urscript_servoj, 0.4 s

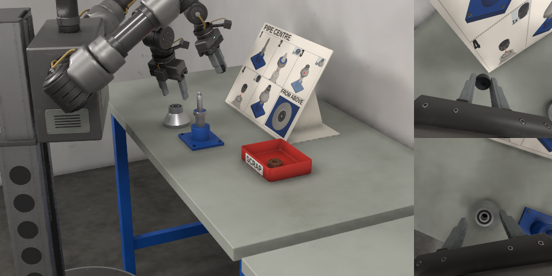R joints 128 -7 -98 125 -56 4 -5, 344 88 103, 21 27 -94, 78 -62 0, 66. L joints 131 41 -116 127 -72 2 143, 506 280 125, 39 2 -92, -46 -86 -21, 28. Torso joints 620. Base. Camera 304 -1870 754, 6 92 -38, 100 -8 -2
servoj([2.2346, -0.1195, -1.7027, 2.1765, -0.9688, 0.0663, -0.0917]) # right
rq_move(103) # right
servoj([2.2832, 0.7193, -2.0272, 2.2235, -1.2524, 0.0344, 2.4980]) # left
rq_move(189) # left
set_torso([0.620])
set_base([0.000, 0.000, 0.0000])

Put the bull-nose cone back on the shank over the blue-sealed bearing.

servoj([2.1639, -0.1602, -1.7579, 2.1857, -0.9676, -0.0311, -0.0859]) # right
rq_move(110) # right
servoj([2.2842, 0.7192, -2.0267, 2.2244, -1.2528, 0.0347, 2.4991]) # left
rq_move(211) # left
